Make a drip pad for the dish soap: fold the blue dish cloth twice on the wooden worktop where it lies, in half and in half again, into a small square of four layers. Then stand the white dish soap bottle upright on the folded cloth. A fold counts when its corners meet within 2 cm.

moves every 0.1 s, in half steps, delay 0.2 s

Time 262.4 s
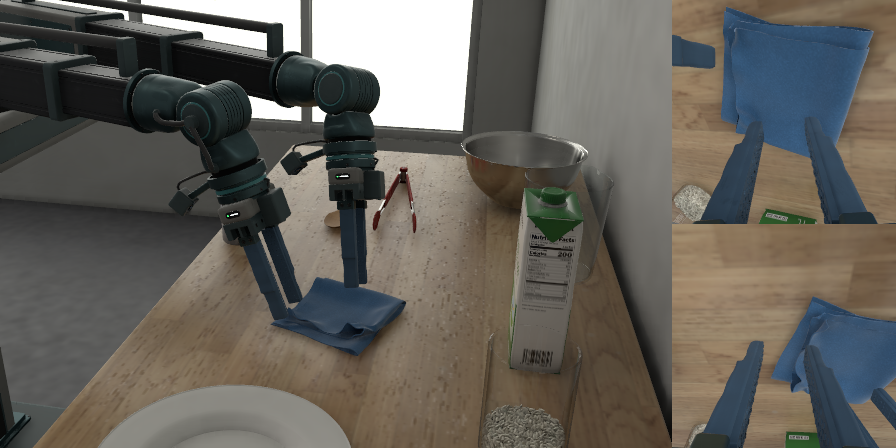C523 R488608448535593490524502597034e445549466 L503608466508593463539531587035e476549506

R568492500504458496503 L437496486516552465503
R561490510504462494500 L446496473516546469500
R551490515502466494500 L456496467514540475500
R533492516502476496500 L472496470511528483500
R519492515500486496500 L483496479507518489500
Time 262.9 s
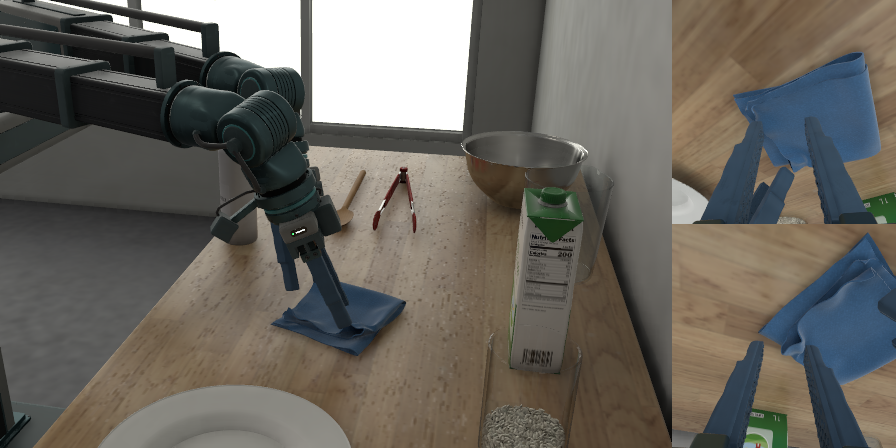C523 R505607446539592507487498599034e460549455 L487608463521593469579503562035e456549499

R507494510500494498500 L493496490502508496500
R502494506
L498496502
L498496502500500500500
hold
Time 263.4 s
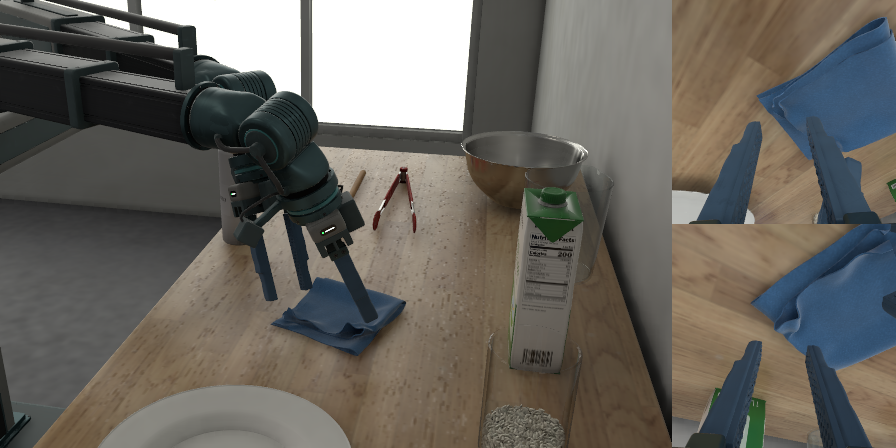C523 R509607448540591511478498597037e462549455 L485608459523593471585495552038e454549496

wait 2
R498496502
R498506502e500510500 L498506502e500510500
R498520502e500526500 L498522502e500526500
R498534502e500538500 L498534502e500538500
R498534502e500538500 L498534502e500538500
R498522502e500528500 L498524502e500528500
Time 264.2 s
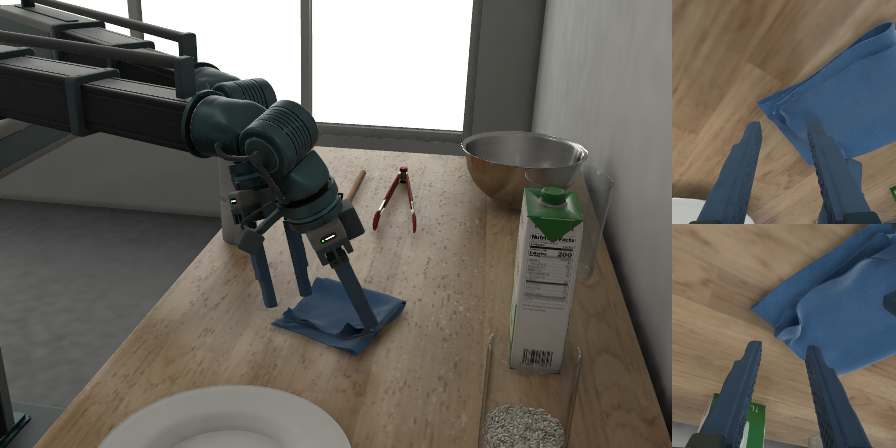C523 R509612448540591511478498597037e462554455 L485613459523593471585495552038e454554496

R498506502
hold
L498494502500500500497
hold
hold
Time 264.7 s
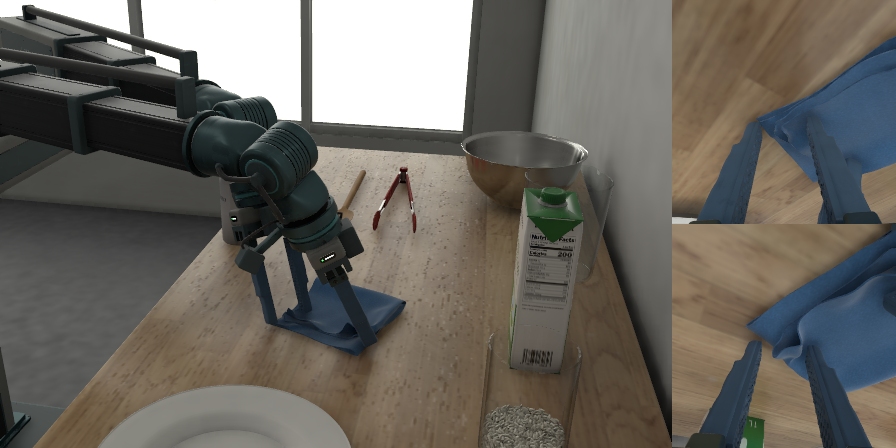C523 R508615448540591511478498597037e462557455 L485616459523593471585495552038e454557496

hold
hold
hold
R499496508500500500487 L504494504498500498490
R497496514500500500475 L510494505498500498477
R495496516 L513496509
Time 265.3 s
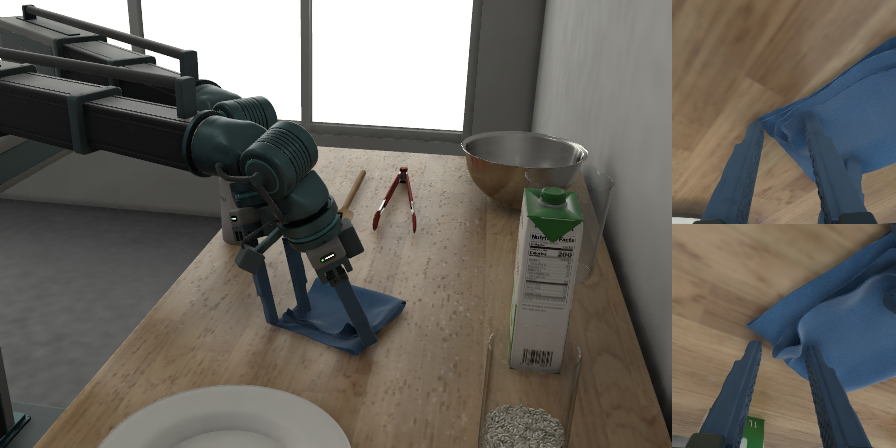C523 R508615449540591511478498597037e462557455 L485616459523593471585495552025e454557496

R495496514500500500462 L513496509500500500494
R495496514 L511496509500500500494
R495496514 L509496509
R497494510 L507496508
L502496504
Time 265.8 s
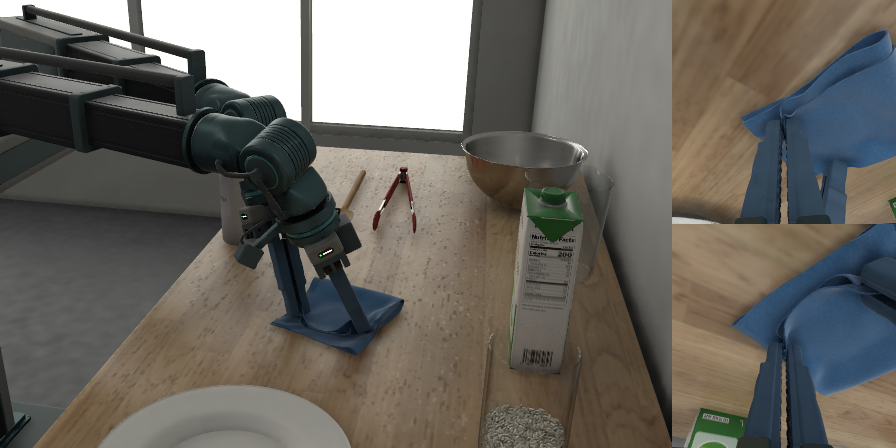C523 R508615452539591511478498597003e461557458 L488616460523593470585495552004e457557498

hold
hold
R500492504500500496500 L500492504498500496500
R500488506501500492500 L501488508495500490500
R501480508501502484500 L503480514493500480500
R503472510503504478500 L503470518490498473500
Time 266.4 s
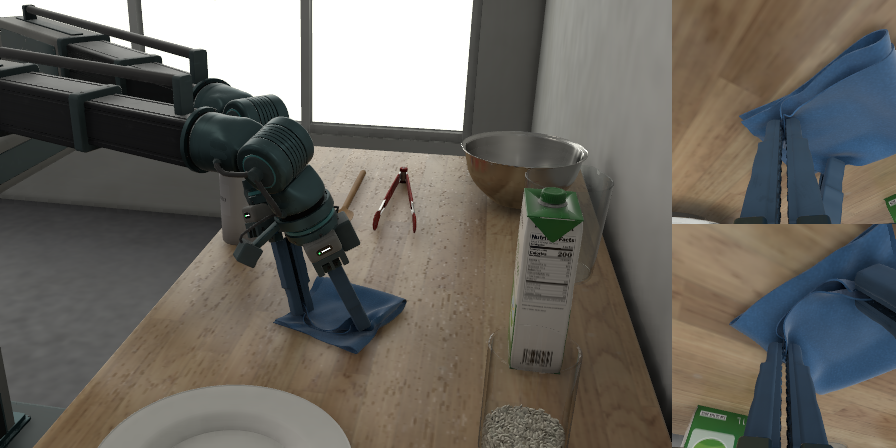C523 R508614453542590512478498597003e459557459 L489615461526591469585493552004e456557499

R503466512502504474500 L505464522492498468500
R505462514502502472500 L507460522492498466500
R507458514504504472500 L507456522494498466500
R507454514504504470500 L506454524494498466500
R505450514504504470500 L505448522490500467500
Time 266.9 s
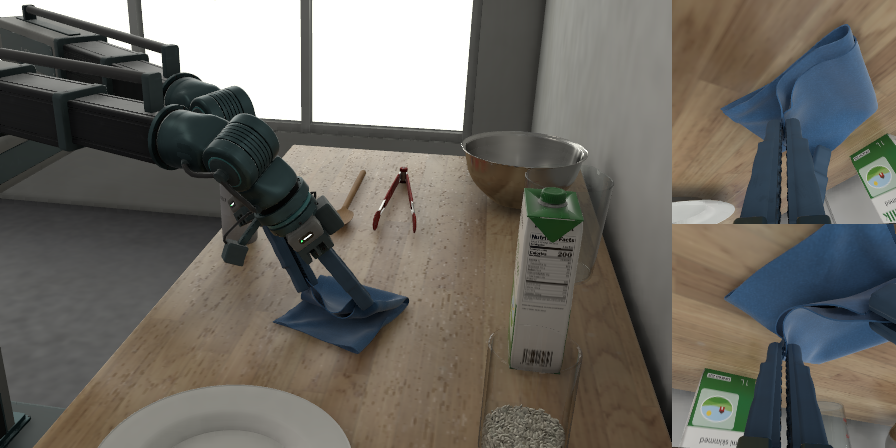C523 R509607456562578512481500598003e449557462 L491607466551578464580474554004e443557508

R503448510504506470500 L505446520486504471500
R498454500506508476500 L499454512481510481500
R493468490507506484500 L492466501480514493500
R486498477506504502500 L483496483490514507500
R480524469503504518500 L478524471505510516500
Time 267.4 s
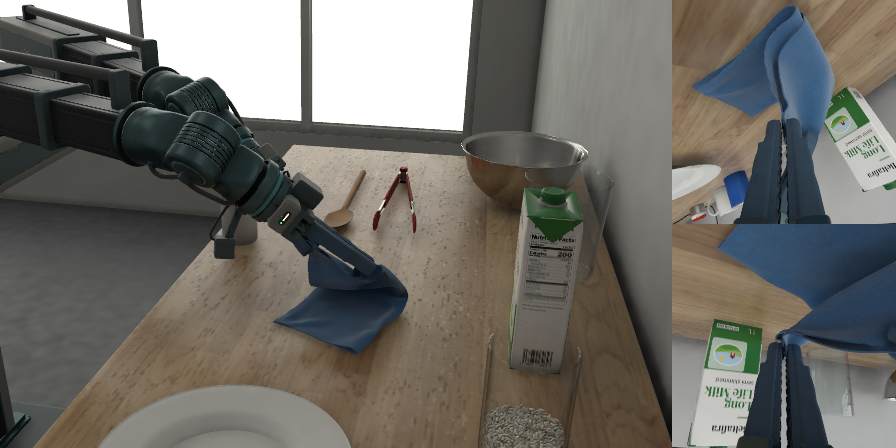C523 R510596456578561512486499599003e440557463 L491596469562561451577466554004e436557519

R482530473501504520500 L482530473511506515500
R489520485501502516500 L487520485511502509500
R494508496 L492508497506500506500
R496500500
hold
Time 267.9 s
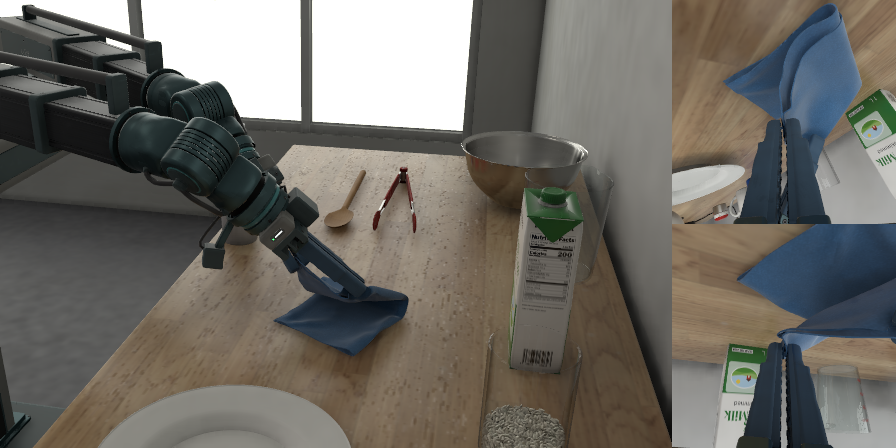C523 R507602450570570512488495599003e442557458 L488602464553570452582471549004e438557513

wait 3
R496496496500504500500 L498498498502504498500
R491496489500508500500 L498498494504506498500
R489496483502508500500 L497498490504508498500
R489496485502508500500 L497498492502508500500
R493496490
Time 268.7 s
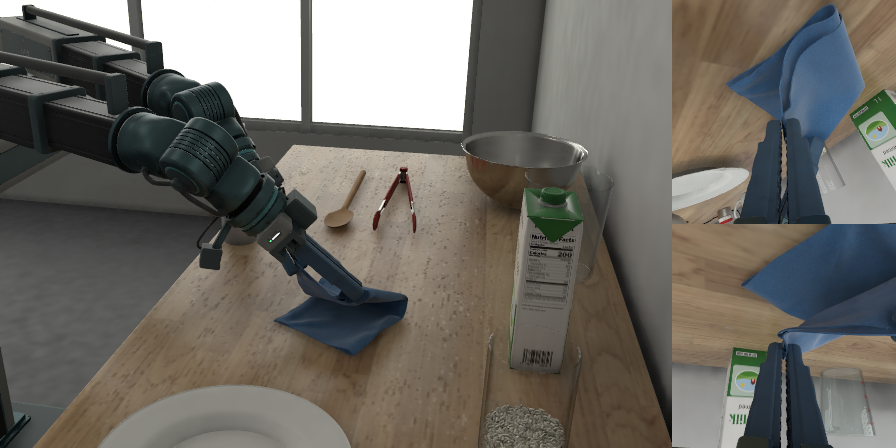C523 R505602448570570510492495599003e440557457 L488602463552571452583469546004e439557512

hold
hold
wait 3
R496494504
hold
hold
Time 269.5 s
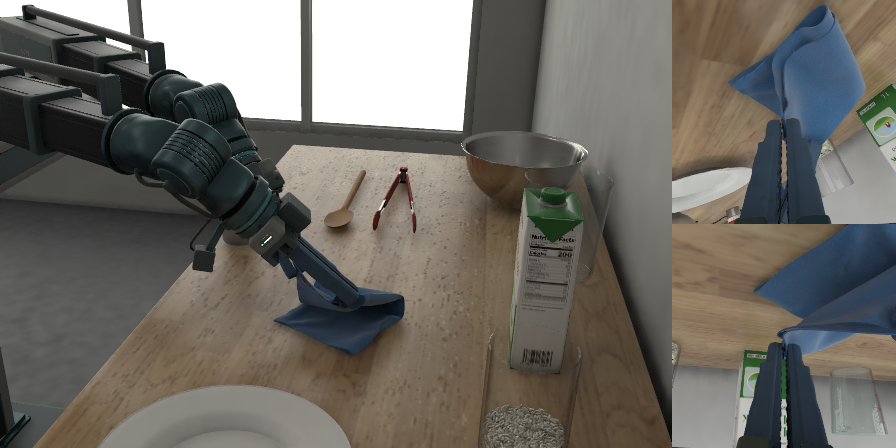C523 R504602446571570509494494600003e440557456 L488602462551571451585469543004e439557511

hold
R500502502500500504500 L496504500502502504500
R498512502501502510500 L494512498503506510500
R498522502501502516500 L494522496505508518500
R498528502499502522500 L492528497508508524500
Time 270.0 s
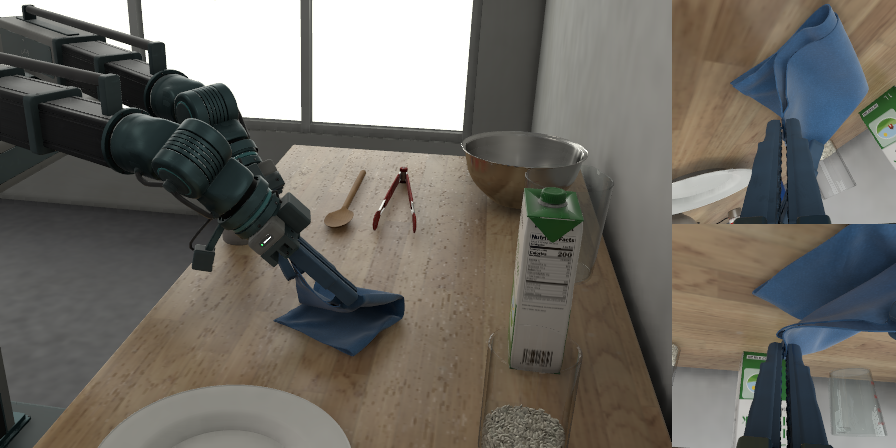C523 R504603447568572508495493600003e441557456 L487604461547573451587471541004e441557511

R500530500500500526500 L492530497512508525500
R500528500500500526500 L494528498516508525500
R498526500500502526500 L496526500518506523500
R498522502500502524500 L496524500517504521500
R498514502499502518500 L496516500513504515500
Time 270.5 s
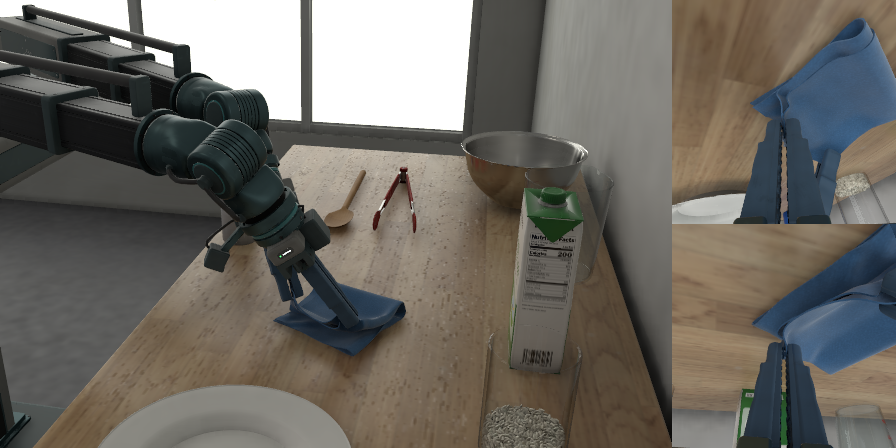C523 R504611446551586508497492600003e451557456 L486612460527587458594487533004e452557505

R498508502499500512511 L496508502509502509510
R498500502498500506500
L498498502
R498496502
hold
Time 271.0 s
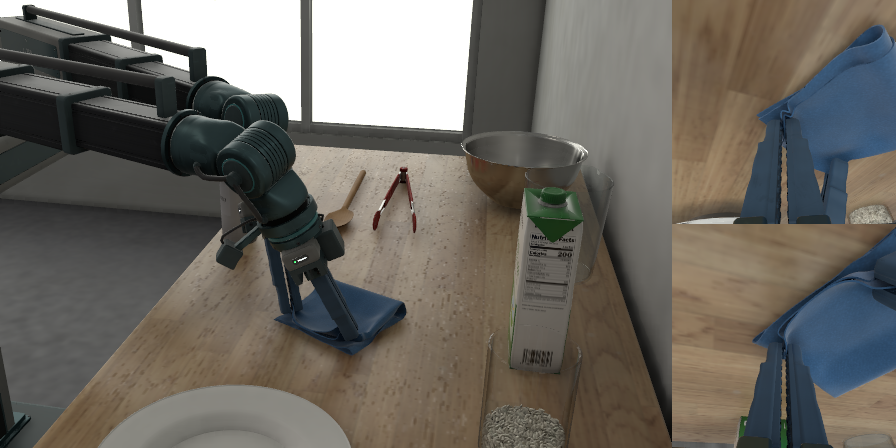C523 R504614446543590507499493600014e456557456 L485615460519591464595492531012e456557501

hold
R498494502500500500511 L498496502500500500511
R498494494 L490496501
R499496486500500500511 L482496497500500500511
R499496480 L478496495
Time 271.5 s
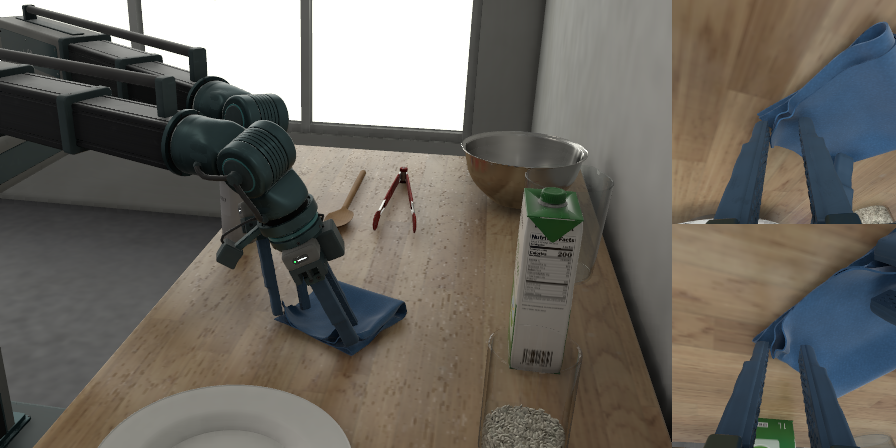C523 R504614446543590507499493600025e456557455 L485615460519591464595492531025e455557501

R499496482 L480496495
R497496490 L488496499
hold
hold
R500496502
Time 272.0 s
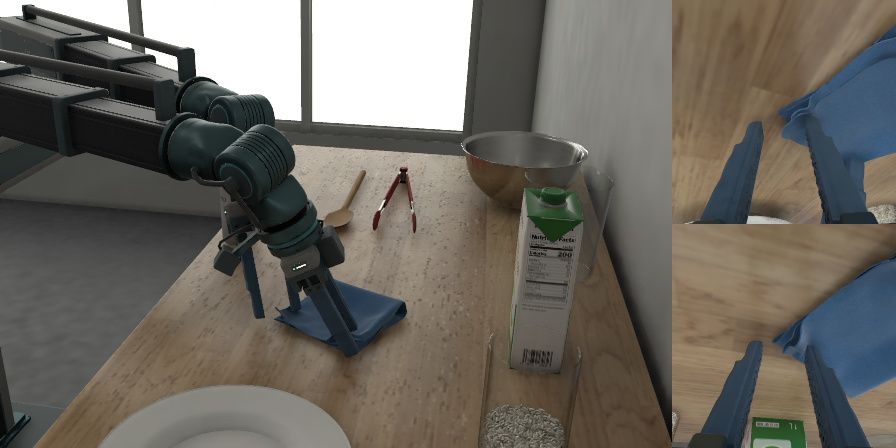C523 R504614442542590507499493600036e456557452 L481615459519591464595492531036e452557500

hold
R498490502 L498492502
R498478502e498484500 L498478502e500484500
R498462502e500468500 L498464502e500468500
R498456502e500462500 L498456502e500462500
R498462502e500466500 L498462502e500466500
R498476502e500482500 L498476502e500482500
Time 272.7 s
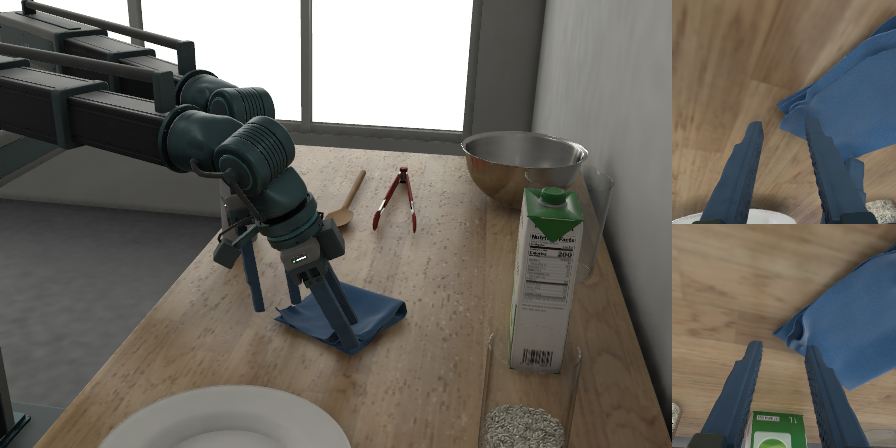C523 R504610442543590507499493600036e456552452 L481610459519591464595492531036e452552500

hold
hold
R500496506498496498495 L500498502500500500495
R501496510498492498481 L500498502500498502482
R503494518496486498500 L504498502498494506500
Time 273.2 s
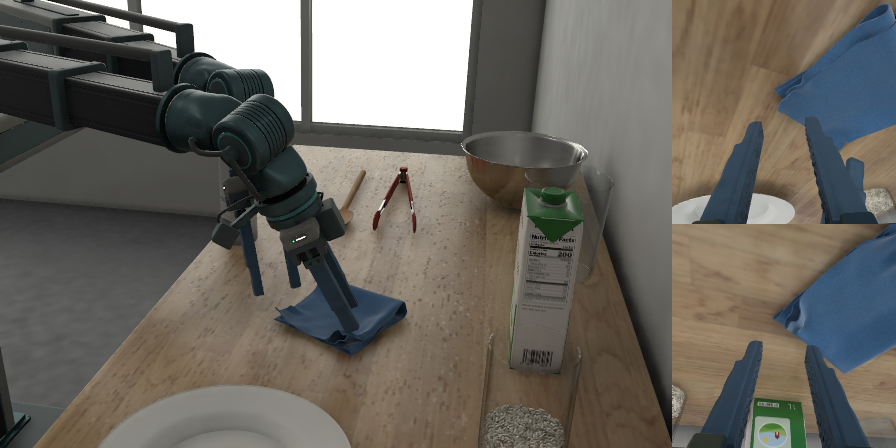C523 R504606442543590507499493600036e456549452 L481607459519591464595492531036e452549500

R503494522494482496471 L506498500499490508474
R504494526492478497500 L506498498501490508500
R504494524494478496475 L504500500501490508494
R503494520496484498500 L504498500500492506500
R501496514496490498500
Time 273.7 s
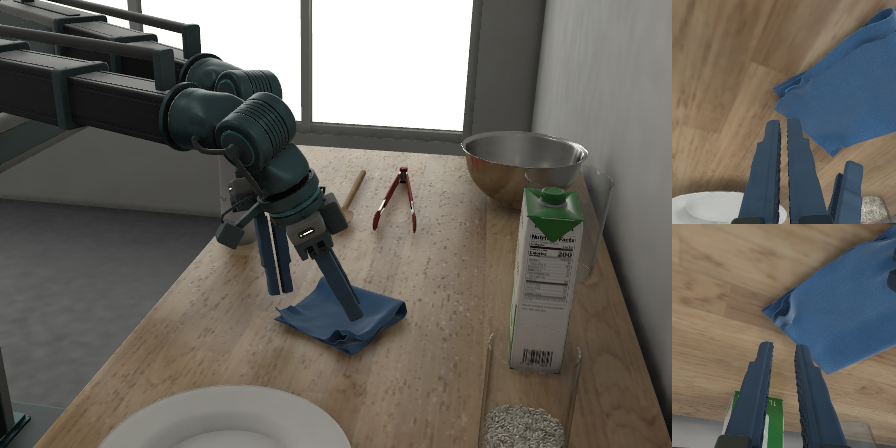C523 R505606446543590509483498599004e457549455 L482608458516592465593497537000e456549498

L500496502500498502500
L498496502
hold
hold
hold
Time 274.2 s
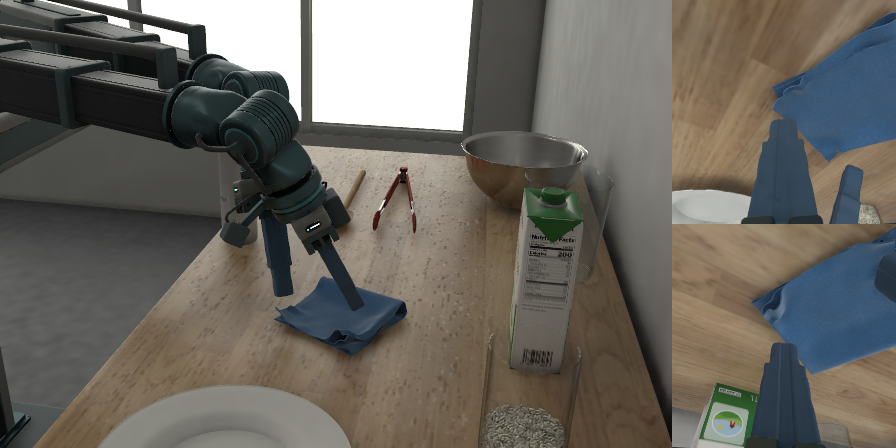C523 R506606448543589510477500597000e457549456 L483608458515593466592500540000e457549498

hold
R498500502 L498500502
R498514502e500518498 L498514502e500518502
R498530502e500534498 L498530502e500534502
R500538502e502542498 L500538502e500542500
R498536502e502540498 L500536502e500540502
R498522502e500528498 L498522502e500528502
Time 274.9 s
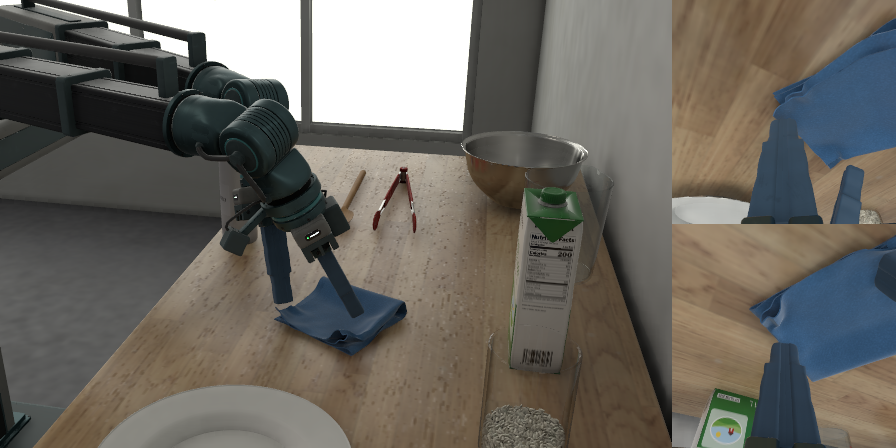C523 R506611448544589510477500597000e457555456 L483613458515593466592500540000e457555498

hold
hold
hold
hold
R500500498
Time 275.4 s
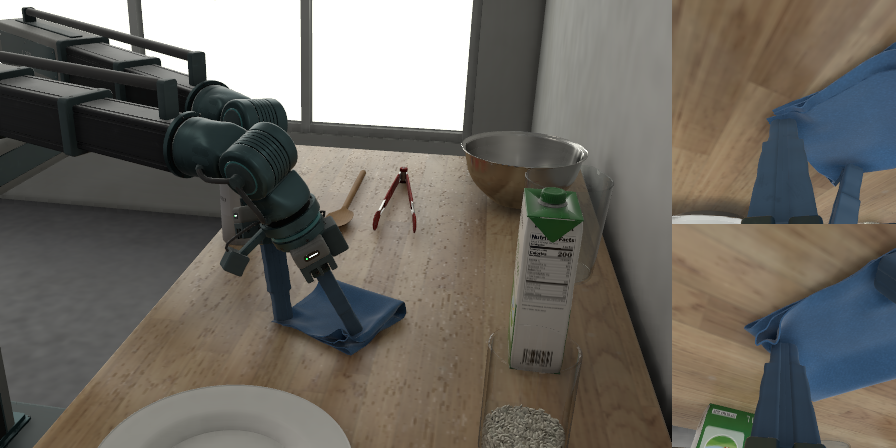C523 R505615449544589510477500597000e457559456 L483616458516592465592500540000e456559498

R501500492
R501500486
R501502482500500502500
R501504480500500504500
R501506480498500506500
R501506486498500506500
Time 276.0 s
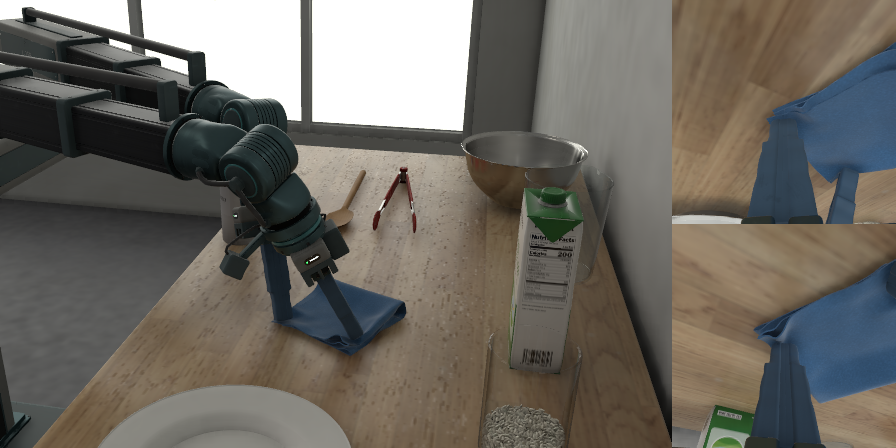C523 R506615445543590510477500597000e458559452 L483616458516592465592500540000e456559498

R502506494498500506500
R500504498
hold
hold
hold
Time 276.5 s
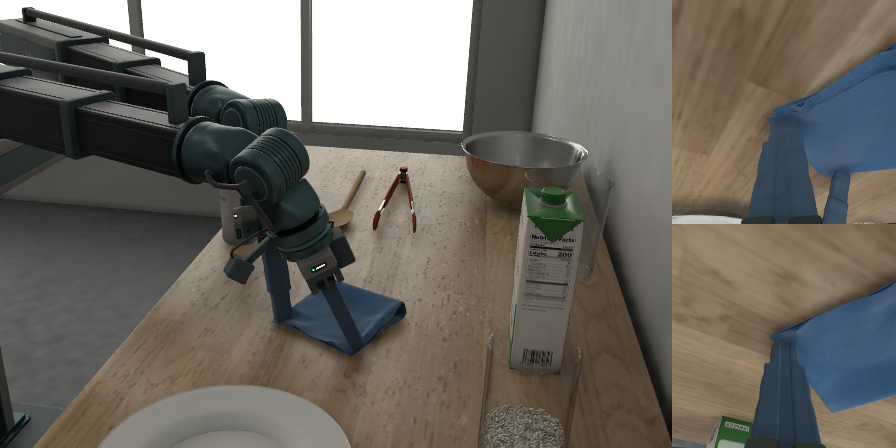C523 R506616443539592509477500597000e460559451 L483616458516592465592500540000e456559498

R502496500 L500498502
R502486500e502486500 L500488502e502486498
R500472500e502472500 L500472500e502472498
R498454502e498460500 L500454500500500500500e500460500
R496438504e496454498 L496438502e496454506
R498434502e492452499 L496434504e495452510
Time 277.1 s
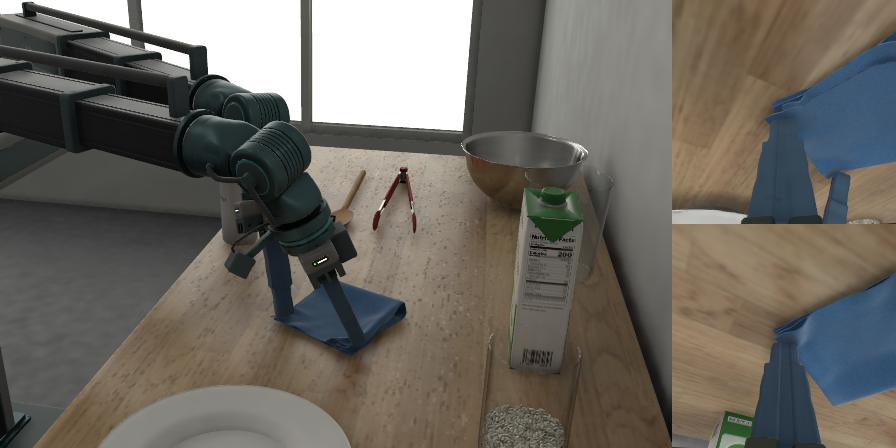C523 R506612443539592509477500597000e460554451 L483612458515593466592500540000e457554498

R498440502e498454498 L498440504e498454504
R500442502e502454500 L500442502e502454502
R500442502e502454500 L498442502e502454500
R498440502e500456500 L498440502e500456502
R498440502e500454500 L498440502e500454502
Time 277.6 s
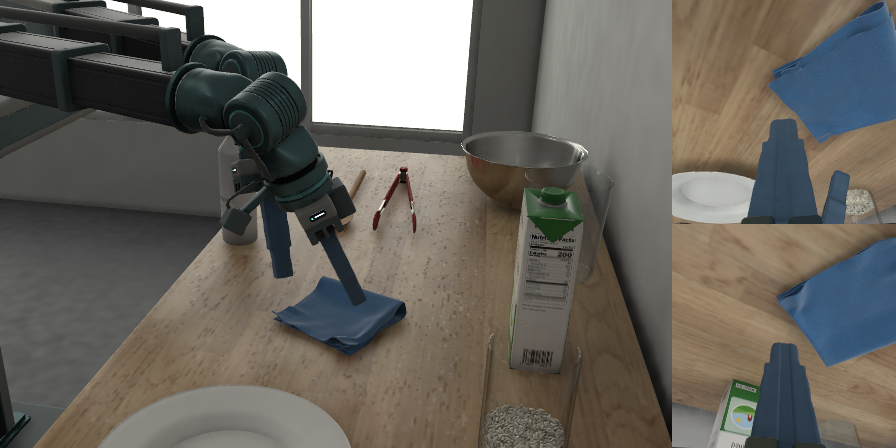C523 R506598443540591510477500597000e459541451 L483599458516592464592500540000e456541499

R498442502e500456500 L498442502e500456500
R498448502e504456500 L498446502e502456498
R498458504e510458501 L498458502e503458492
Re508476501 L498474502e504476494
Le502494498
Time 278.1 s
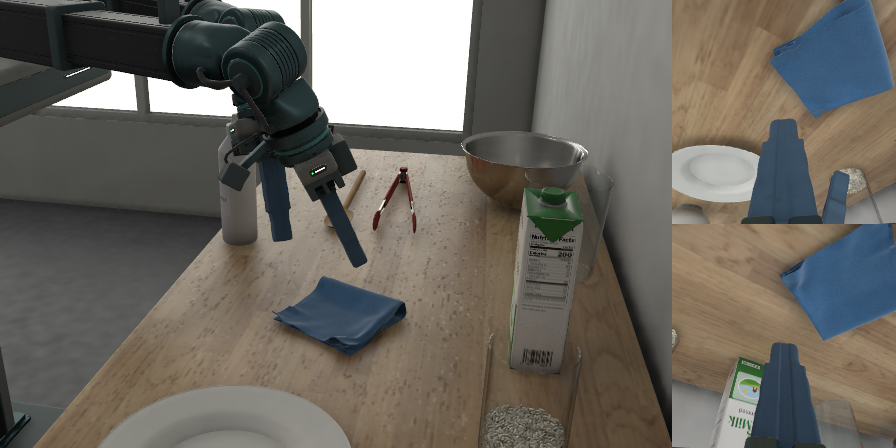C523 R506587443539592509477500597000e460529451 L483587458515593465592500540000e456529498

hold
hold
R498494502
R498494502500500500510
R492496507498496502507 L505494510
R487498513494490502518 L511496519502500502500
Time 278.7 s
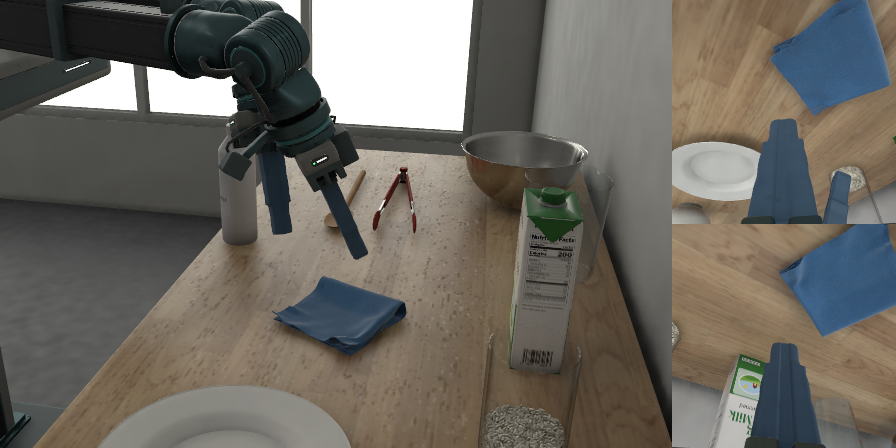C523 R506586443539592509477500597000e460528451 L483587458515593466592500540000e456528498

R476500526488478505500 L522502537506500504500
R462504539484466507533 L536504554508500503500
R451506553483456509500 L549504569510500503500
R446506562481450509540 L555504579512500505500
R444504570481446511540 L562504582513500507500
